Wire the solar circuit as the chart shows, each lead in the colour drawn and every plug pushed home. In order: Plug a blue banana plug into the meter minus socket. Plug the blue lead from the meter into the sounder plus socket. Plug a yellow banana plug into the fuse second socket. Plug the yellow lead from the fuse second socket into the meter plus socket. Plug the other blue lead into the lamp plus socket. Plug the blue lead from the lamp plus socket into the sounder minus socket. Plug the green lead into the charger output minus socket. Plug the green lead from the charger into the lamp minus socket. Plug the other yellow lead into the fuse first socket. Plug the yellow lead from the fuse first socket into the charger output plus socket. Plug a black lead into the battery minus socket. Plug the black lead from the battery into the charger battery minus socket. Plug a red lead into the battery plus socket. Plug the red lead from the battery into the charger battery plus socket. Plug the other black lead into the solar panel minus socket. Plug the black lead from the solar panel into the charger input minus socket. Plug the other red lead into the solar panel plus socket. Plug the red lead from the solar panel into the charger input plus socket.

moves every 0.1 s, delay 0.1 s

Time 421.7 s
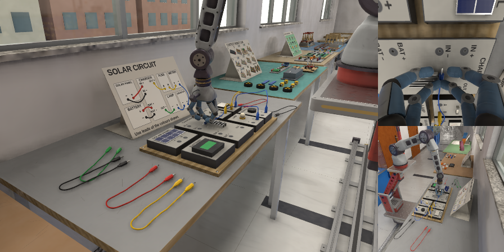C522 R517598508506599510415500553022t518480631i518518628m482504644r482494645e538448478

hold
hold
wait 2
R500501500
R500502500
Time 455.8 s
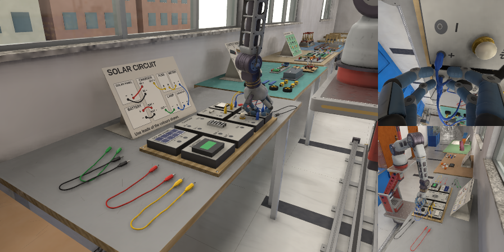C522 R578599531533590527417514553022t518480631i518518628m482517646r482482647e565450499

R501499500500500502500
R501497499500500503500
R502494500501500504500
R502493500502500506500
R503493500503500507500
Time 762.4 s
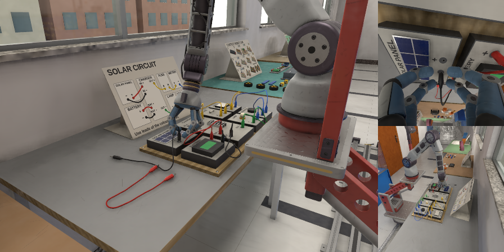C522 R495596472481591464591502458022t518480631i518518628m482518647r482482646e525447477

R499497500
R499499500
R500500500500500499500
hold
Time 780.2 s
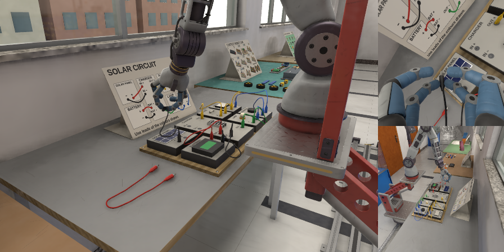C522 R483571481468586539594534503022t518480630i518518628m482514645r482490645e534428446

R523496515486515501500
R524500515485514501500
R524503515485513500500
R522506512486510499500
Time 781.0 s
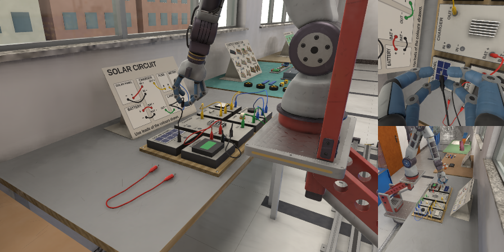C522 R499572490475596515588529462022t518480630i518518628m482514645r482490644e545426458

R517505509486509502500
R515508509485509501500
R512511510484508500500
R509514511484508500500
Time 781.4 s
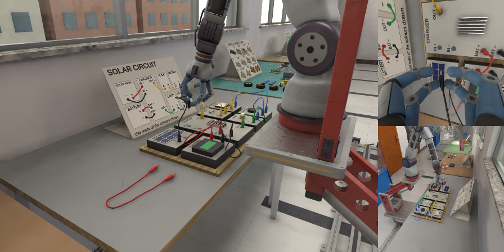C522 R505575494474597499582521447022t518480630i518518628m482514645r482490644e547428467

R509517511484508500500
R510518510484508500500
R511518510484508499500
R512519511484508499500
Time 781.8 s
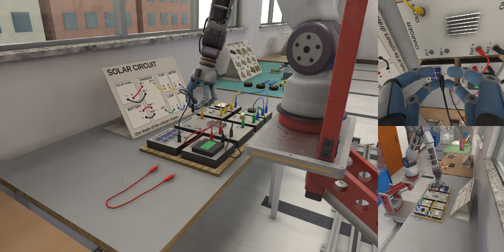C522 R509581497473594480575507434022t518480630i518518628m482514645r482490644e547436481

R512521510486507499500
R511522507489505500500
R508520504493503500500
R505517502496502500500
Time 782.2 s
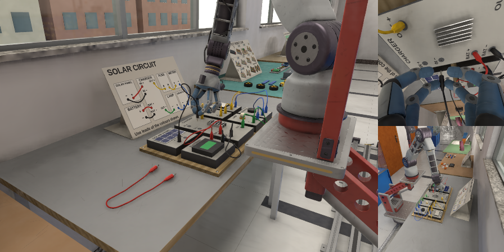C522 R513589500472590465569494428022t518480630i518518628m482514645r482490644e547446493

R502512502498501500500
R500506501499501500500
hold
hold
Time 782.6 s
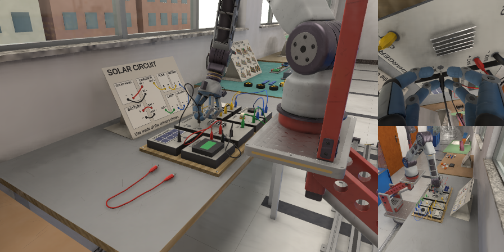C522 R514594501471589463568492427022t518480630i518518628m482514645r482490644e547449496

hold
R500501499
R501502500500500501500
R501503500
R502504500500500502500
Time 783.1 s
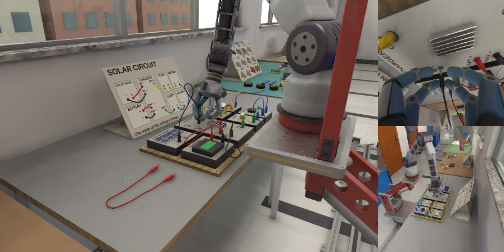C522 R514594501471588463568492427022t518480630i518518628m482514645r482490644e547449497

R501504499501500502500
hold
R500502500
R500502500
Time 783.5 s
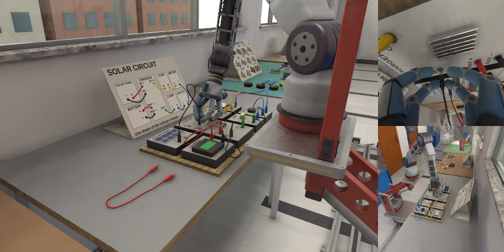C522 R515595501469588464568494427022t518480630i518518628m482514645r482490644e547450498

R500503500
R500503500
hold
R500502500
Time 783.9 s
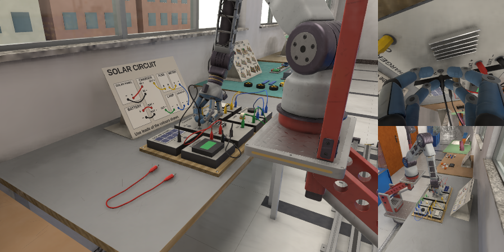C522 R515596501469588464568494427022t518480630i518518628m482514645r482490644e547451498

R500502500
hold
hold
R500502500
R500503500
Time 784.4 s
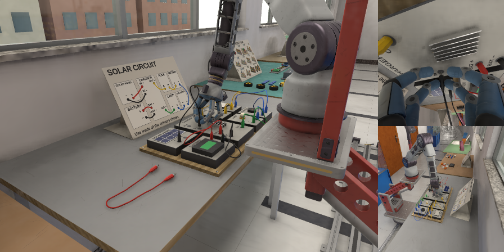C522 R515597501469588464568494427022t518480630i518518628m482514645r482490644e546451499

R500503500
R500503500
R500504500
R500504500
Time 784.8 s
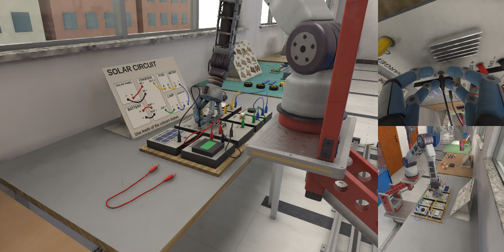C522 R515598501469588464568494427022t518480630i518518628m482514645r482490644e546452500

hold
hold
hold
hold
hold
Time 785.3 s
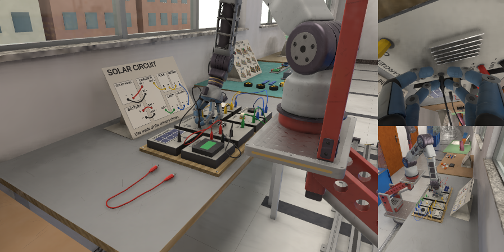C522 R515599501469588464568494427022t518480630i518518628m482514645r482491644e546453500

Rm500508500r500493499
Rm500508499
Rm500507498
Rm500503500r500491501
Rm500499502r500496502
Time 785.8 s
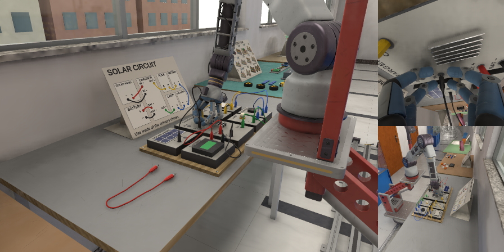C522 R515599501469588464568494427022t518480630i518518628m482521644r482483643e546453500

Rm500498502r500498503
Rm500497502r500501502
hold
hold
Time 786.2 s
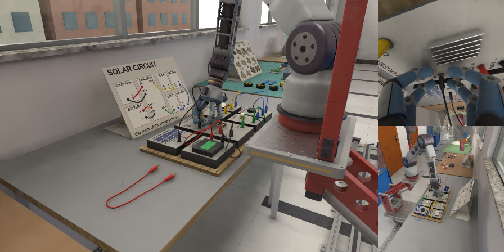C522 R515599501469588464568494427022t518480630i518518628m482519647r482481646e546453500

R500498500501500500500
R500496499503500499500
R500493498506500498500
R500491498507500498500
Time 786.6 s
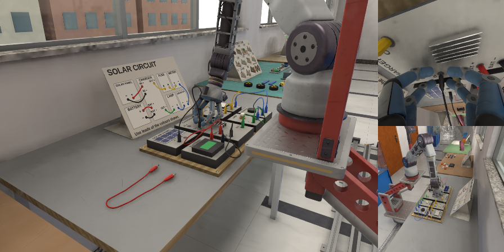C522 R515597501470590468568496427022t518480631i518518628m482518647r482482646e546450497

R500492498507500498500
R499494499505499498500
hold
R500499500501500500500
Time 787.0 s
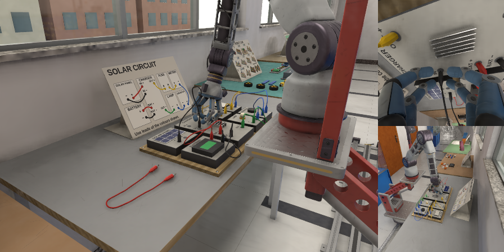C522 R515595500473593474569500427022t518480631i518518628m482518647r482482646e545446493

hold
hold
hold
Rm500490499r500508500
hold
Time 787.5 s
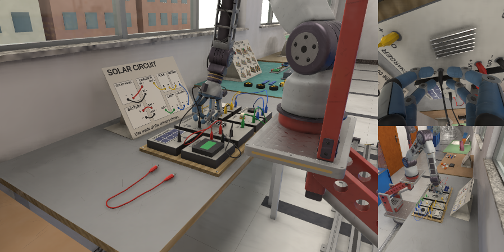C522 R515595500472593474568500427022t518480631i518518628m482517647r482483646e545446493

Rm500490499r500509500
Rm500494499r500507499
Rm500493498r500510498
Rm500490497r500511497
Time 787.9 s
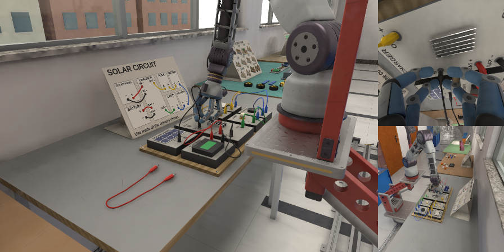C522 R515595500472593474568500427022t518480631i518518628m482510647r482489647e545446493

Rm500488496r500512497
Rm500487495r500513495
Rm500485493r500515493
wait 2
R500502500
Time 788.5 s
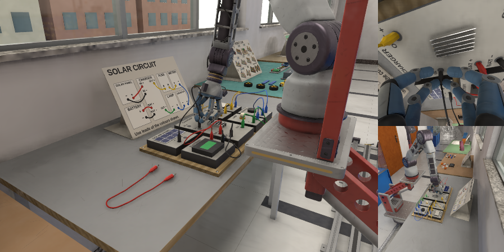C522 R515595500472593474568500427022t518480631i518518628m482509647r482490647e545446493

R499503500
R499505500
R499505500
R500506500m500496498r500505498
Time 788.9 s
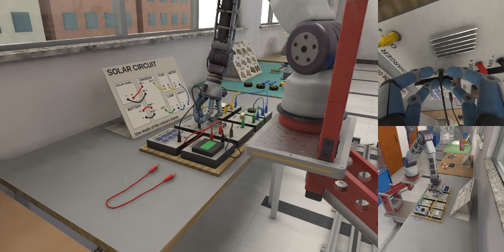C522 R514596500472592474568500427022t518480630i518518628m482509646r482490647e545447494

R500506500m500493497r500509496
R500507500m500491496r500512495
R500506500m500487495r500514494
R500506500
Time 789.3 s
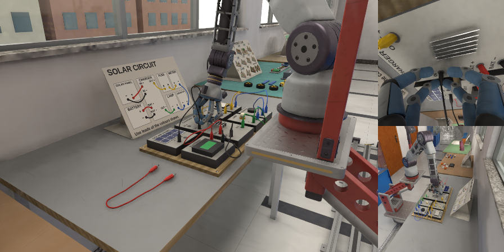C522 R514597500472592474568500427022t518480630i518518628m482510646r482490646e545448495

R500507500
hold
hold
hold
hold
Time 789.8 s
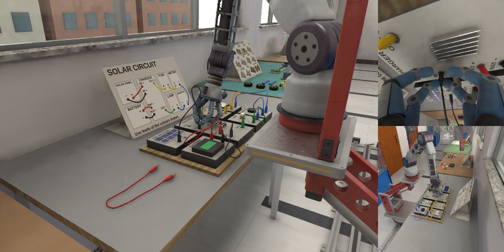C522 R514597500471592474568501427022t518480630i518518628m482510646r482490646e545448495

hold
R500503499
R500501499
R500498499
R500496500
hold
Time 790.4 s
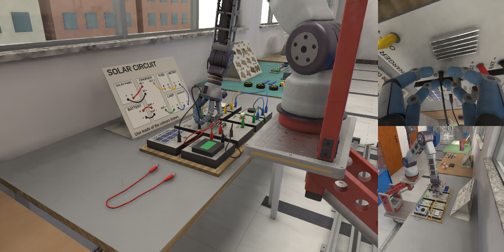C522 R514596500472592474568500427022t518480631i518518628m482509647r482490646e545447494

R499498500m500494498r500507498
Rm500491497r500510497
Rm500488495r500512496
Rm500485494r500513495
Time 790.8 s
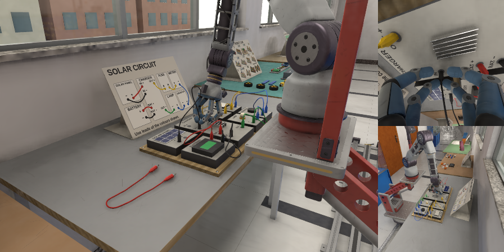C522 R514596500472593474568500427022t518480631i518518628m482510647r482491647e545447494

Rm500503498r500497498
Rm500507499r500493499
Rr500493499
Rm500509500r500491500
Rm500505501r500495501
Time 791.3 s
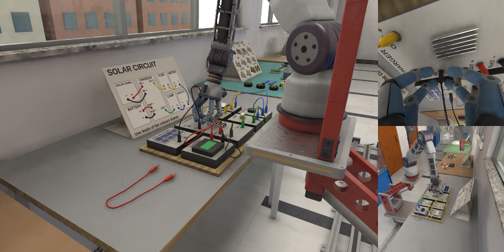C522 R514596500472593474568500427022t518480631i518518628m482516646r482484646e545447493

Rm500502501r500498501
hold
Rm500499500
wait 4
R502496502
R503491504
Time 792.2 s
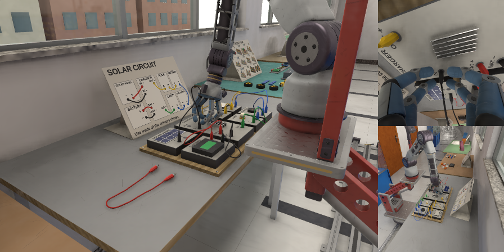C522 R514596500472593474568500427022t518480630i518518628m482518647r482482647e545447493

R505485506501500500500
R505481508503500500500
R502477512508499500500
R497477514512498500500
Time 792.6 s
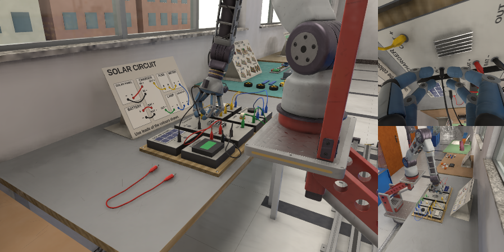C522 R516589503472593477568503427022t518480630i518518628m482518647r482482647e549441489

R491480513515497499500
R488484512517497499500
R486487509518497498500
R485489507517496497500
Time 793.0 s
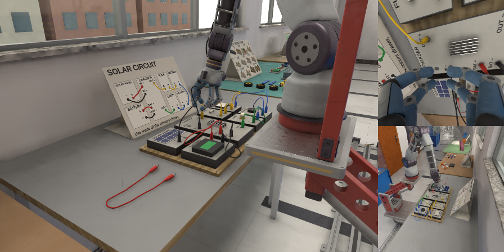C522 R512582509473596497571518432022t518480630i518518628m482518647r482482647e549434479

R481493501516494496500
R477495497516493496500
R474497492515492495500
R473497490515491495500
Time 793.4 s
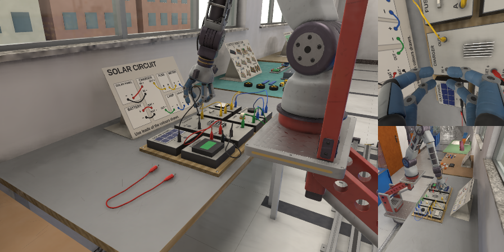C522 R505579510478596516578528443022t518480630i518518628m482518647r482482647e543432470

R471497488515491496500
R470496485515492497500
R472498481513494497500
R476500477511495496500
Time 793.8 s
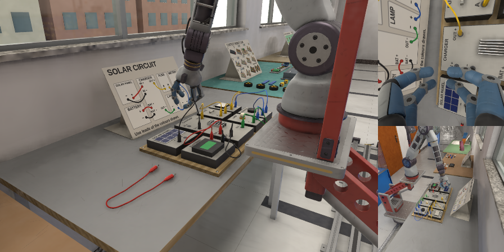C522 R493578505480592533585533460022t518480630i518518628m482518647r482482647e534433461

R480501474510497495500
R482501472509498495500
R483502472509499495500
R483503473509499495500
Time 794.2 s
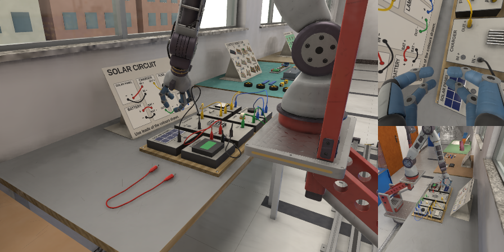C522 R485578494484588545589533468022t518480630i518518628m482518647r482482647e525435451

R481504471509500495500
R481503470510500494500
R480503468510500494500
R480504467510501494500
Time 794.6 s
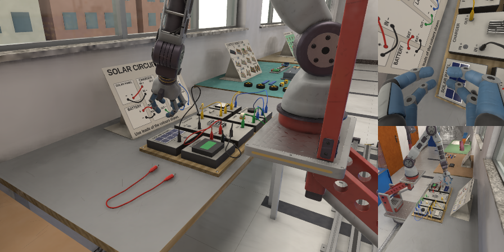C522 R478579483491582557591530472022t518480630i518518628m482518647r482482647e515440439

R481505465510503493500
R483507464511504492500
R488510464512504490500
R492513465513505489500
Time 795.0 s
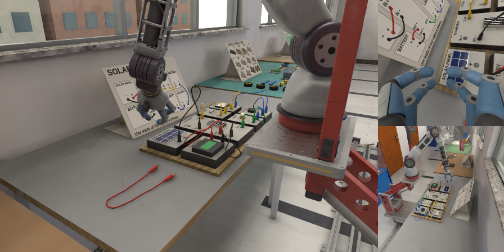C522 R471581469501573568593525473022t518480630i518518628m482518647r482482647e504449424

R498515465512506488500
R501516465512507487500
R503516466511509487500
R502516468510510488500
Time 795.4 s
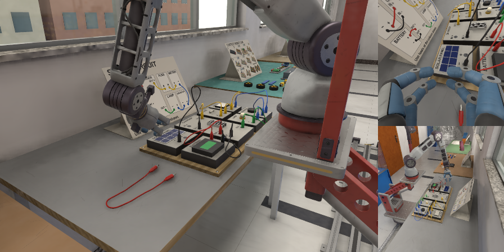C522 R471586455519558579594514468022t518480630i518518628m482518647r482482647e494465410

R502517469508511489500
R501519470506511489500
R502521474505509491500
R502522480503507493500
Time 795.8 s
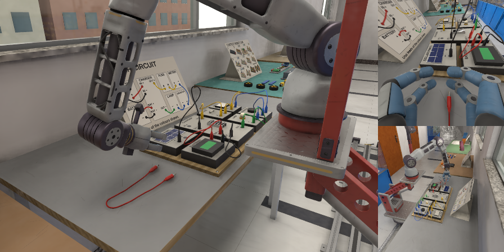C522 R473593442539545580589504455022t518480630i518518628m482518647r482482647e487481401

R502520488502504496500
R500515494501502498500
R500508497500501499500
hold
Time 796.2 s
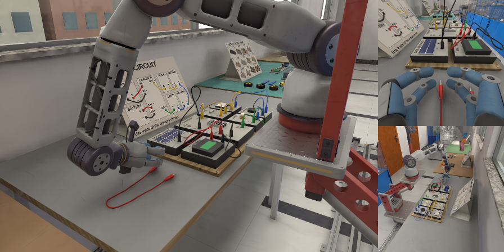C522 R474600438545540580587500451022t518480630i518518628m482518647r482482647e485490399

hold
R500500501
hold
hold
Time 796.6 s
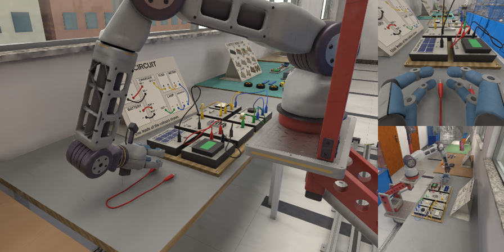C522 R474600438546541579587500450022t518480630i518518628m482518647r482482647e485490399

hold
R499501500
R499503500
R498505500
R498506500
R499506500
